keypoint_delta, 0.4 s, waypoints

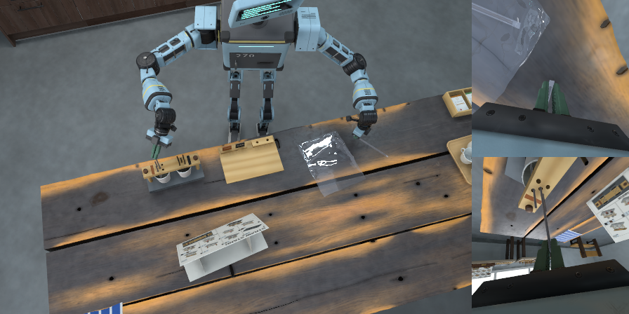R -377 1668 735, -32 71 -62, 89 1 -45, 5. L 672 1939 977, 0 100 0, 62 0 79, 9. Base. Camera 2741, 0 92 40, 100 0 0

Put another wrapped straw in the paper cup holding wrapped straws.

R500559500505500499496500503 L500495500497499496502499504 B500500500
